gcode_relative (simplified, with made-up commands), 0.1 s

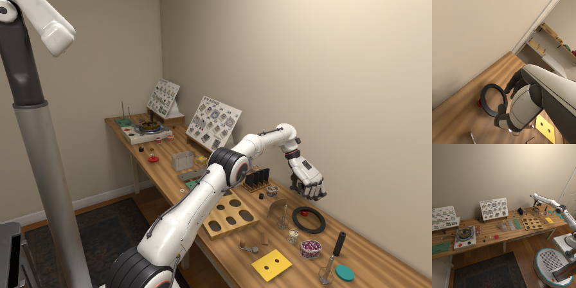R 813 97 117, 3 2 -100, 19 -98 -1, 19, tips 24 38 155, 24 95 157, 9 61 105, -14 57 94, -31 56 84. Base. Camera -27 -384 748, 53 74 -41, 82 -56 5

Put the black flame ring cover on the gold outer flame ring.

G91 G1 X1.4 Y-5.1 Z0.1 A0.3 B-1.1 C3.1 S19.4
